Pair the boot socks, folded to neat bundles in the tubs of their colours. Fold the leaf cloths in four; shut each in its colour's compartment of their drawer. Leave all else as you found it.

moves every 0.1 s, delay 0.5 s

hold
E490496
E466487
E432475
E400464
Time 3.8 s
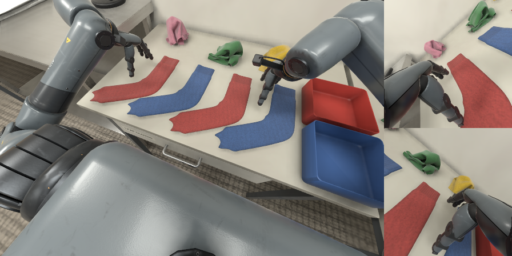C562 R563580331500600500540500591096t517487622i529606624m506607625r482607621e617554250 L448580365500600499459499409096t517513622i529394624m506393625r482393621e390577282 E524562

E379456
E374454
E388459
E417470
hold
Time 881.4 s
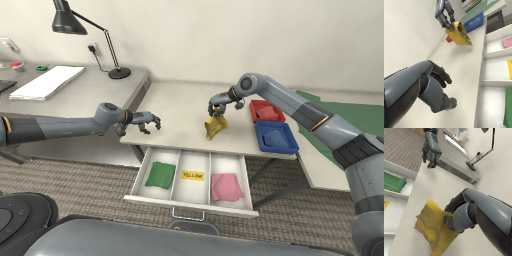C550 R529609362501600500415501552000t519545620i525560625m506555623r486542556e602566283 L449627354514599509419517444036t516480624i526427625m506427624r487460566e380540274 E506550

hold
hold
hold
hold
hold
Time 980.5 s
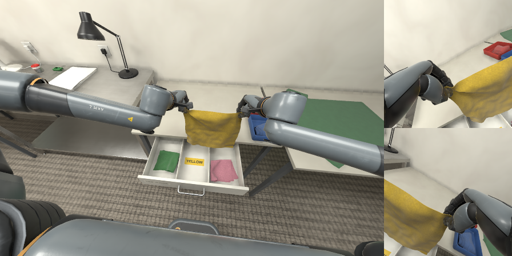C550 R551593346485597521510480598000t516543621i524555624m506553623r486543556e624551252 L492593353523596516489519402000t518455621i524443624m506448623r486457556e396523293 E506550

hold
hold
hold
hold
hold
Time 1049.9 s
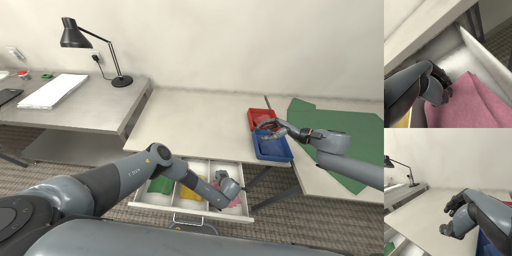C550 R578612337423564506495485599030t517524623i526570624m506570624r487540567e628548232 L543695308501599489504489401000t519455619i525439623m506441622r487460560e470592294 E506550

L499502498r500499499
Lr500499499
Lt502481491i499516494m500512494
Lt502480491r500499500
hold
Lm500513494
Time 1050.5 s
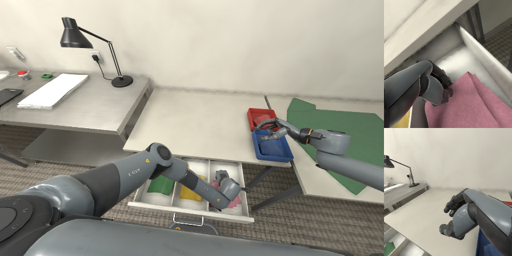C550 R578612337423564506495485599030t517524623i526570624m506570624r487540567e628548232 L544695308501599489504489401000t519456620i525440624m506443623r487458557e470592294 E506550

L500498498i499517494
L500491497t502480490e493503501
L500481497501500501500t502479490m500513493e489501504
L499473496i499517493m500513493
R499499500 L499468496502500500500
R499499500499500501500 L499467496t502478489
R500500500499500502500 L499467495501500500500e494486512
R500500501500500503500 L500466495501500501500e496485511
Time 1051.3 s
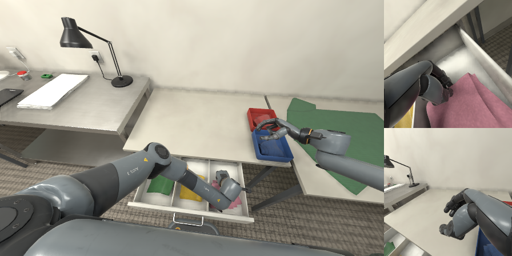C550 R578612337423564506496485599030t517524623i526570624m506570624r487540567e628548232 L543692307501599488504488401000t519456621i525441625m506444624r486457557e468593294 E506550

R500499501500500503500 L500466495502500501500e496487510
R500499500499500503500 L499467495e495488510
R500498500499500502500 L498467496501501500500e495488509
R499498501499499502500 L499467497502501500500e496488508
R499498501499499503500 L499468498e497488507
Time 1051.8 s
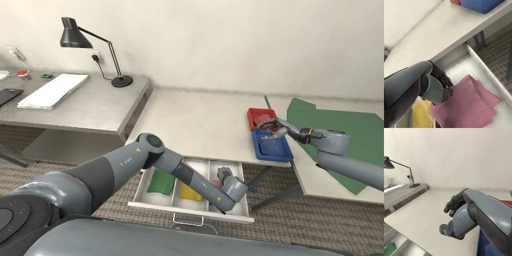C550 R578612337422562505496486599030t517524623i526570624m506570624r487540567e628548232 L543675304501600491504491400000t518456621i525441625m506445623r486457557e463588300 E506550

R499499501499499504500 L499469499502500501500e498485508
R499499501499499505500 L497469501502501500500e498480510
R498499501499499506500 L496469503502501500500e495481510
R497498502498499507500 L493471506502501500500e491484509
R496498503498499507500 L491471508502502499500
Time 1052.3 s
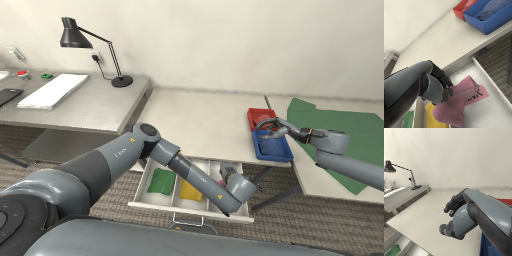C550 R577611337419558504496487599030t517524623i526570624m506570624r487540567e628549233 L543656302501600495503495400000t519456621i525441625m506445623r486457557e461581305 E506550

R495497503499499507500 L490471511502502499500
R495497503499499507500 L489471513502501499500
R494497503498499508500 L487472514502501500500
R494498503498499508500 L486472515502501500500e480480507
R493498503498499507500 L485472517502501499500
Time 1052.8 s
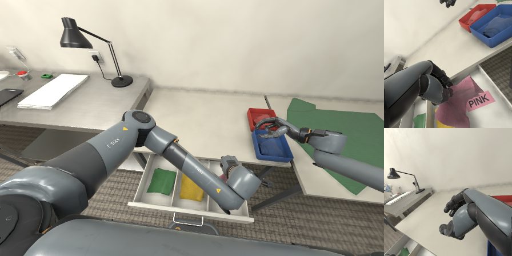C550 R576610338413549501495489599030t517524623i526570624m506570624r487540567e627552235 L540640304501600499501499400000t519456621i525441625m506445623r486457557e458572310 E506550

R493497503498499507500 L485472517502501499500
R492497503498499507500 L484473517502501499500
R492498502499499507500 L485473516502501499500
R492498502499499507500 L485473516503502499500e478482500
R492499503498498507500 L486474516e480482499
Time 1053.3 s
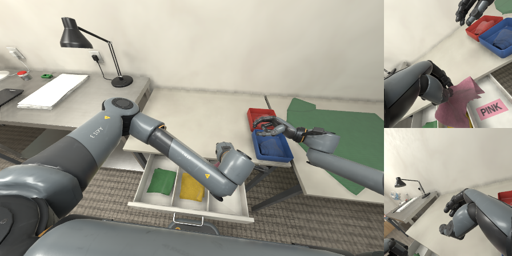C550 R573608339407537498494492599030t517524623i526570624m506570624r487540567e627556238 L533624312503600502498502400000t519456621i525441625m506445623r486457557e448563314 E506550

R492499503498498507500 L487473517502501500500e480483498
R491499503498499507500 L487473516502501499500e479483497
R490498502498500507500 L487474515502501499500
R490498502499500507500 L487473516502501500500e481493495
R490499502499499507500 L487473516501501500500
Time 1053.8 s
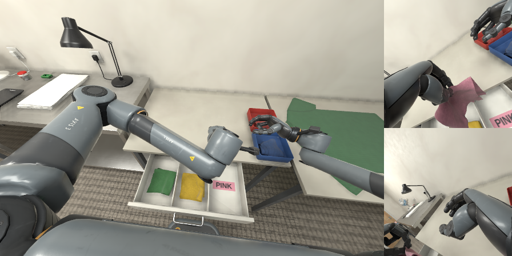C550 R569607341403524495493494600030t517524623i526570624m506570624r487540567e626561240 L525610321505600507496507400000t519456621i525441625m506445623r486457557e435554315 E506550

R489500503498499507500 L488474517501501499500
R488499503498499507500 L488474517502501499500
R488499502499499507500 L488475517502501500500
R487499502499500507500 L488475518502502500500
R487499502498500506500 L489475518502502499500
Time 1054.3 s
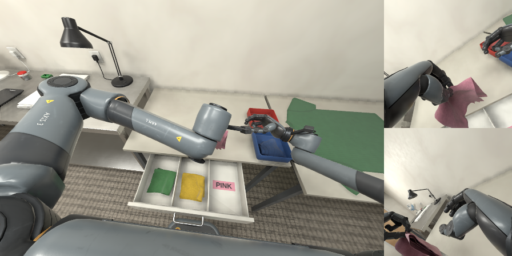C550 R564606342401511492492496600030t517524623i526570624m506570624r487540567e624566243 L519595330506599510494510401000t519456621i525441625m506445623r486457557e425547313 E506550

R486499502498499506500 L488475519e486487492
R485500503498499507500 L488475519501501499500e487487492
R486500503498499507500 L489477518502501499500e487488492
R488500502499500506500 L490480516e489490493
R490500501499500504500 L491483514501501500500e494494495
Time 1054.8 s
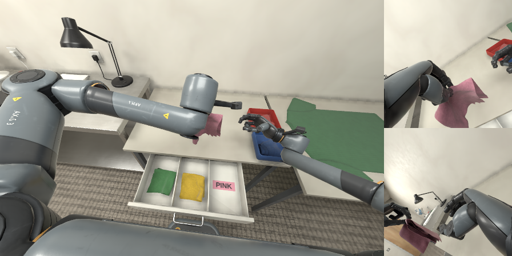C550 R557605344400497491491498600030t517524623i526570624m506570624r487540567e622571245 L512581339508599512491513401000t519456621i525441625m506445623r486457557e415541310 E506550

R492500501499500503500 L493487511501501500500
R495499501500500502500 L496492507
R498500500500500501500 L498497503
hold
hold
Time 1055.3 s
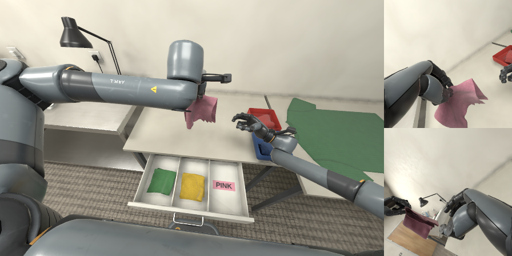C550 R550604345402486490490499599030t517524623i526570624m506570624r487540567e619576248 L507569349510598514490515402000t519456621i525441625m506445623r486457557e409535305 E506550

hold
hold
hold
hold
hold
